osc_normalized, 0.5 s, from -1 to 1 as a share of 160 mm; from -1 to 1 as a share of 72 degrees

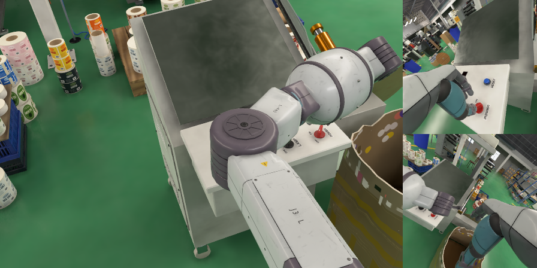R 678 -314 1106, 0 0 -100, 100 0 0, 119, tips 21 -14 152, 30 130 154, 6 130 155. L 855 -116 832, 1 1 -100, -71 -71 -1, 24, tips 21 -36 153, 30 -80 154, 6 -80 155. Camera 108 396 1581, 73 -16 -66, -31 -94 -11

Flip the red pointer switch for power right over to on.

[0.001, 0.005, 0.000, 0.000, 0.000, 0.000, -1.00, 0.000, 0.000, 0.000, 0.000, 0.000, 0.000, 0.000, 0.000, 0.000, 0.002, -0.032, -0.095, 0.000, 0.000, 0.000, 0.69, 0.001, -0.029, 0.000, 0.000, 0.012, -0.003, 0.000, 0.026, -0.001]
